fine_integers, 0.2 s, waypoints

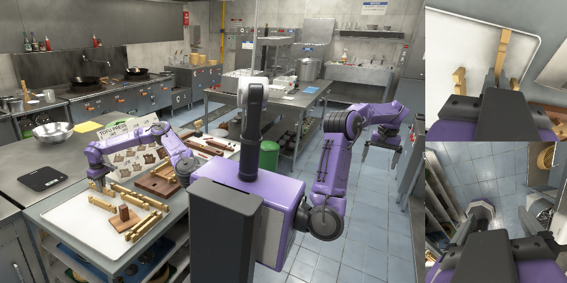R 528 -363 298, 0 0 -100, 0 -100 0, 94. L 34 766 32, 0 0 -100, 100 6 0, 11. Base. Camera -628 -271 805, 78 47 -42, 52 -85 2
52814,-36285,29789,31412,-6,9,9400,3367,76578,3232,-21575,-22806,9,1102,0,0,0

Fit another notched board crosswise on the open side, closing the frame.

52814,-36313,29781,31415,-6,10,9400,3453,76534,4575,-21575,-22802,8,1,1,-5,2
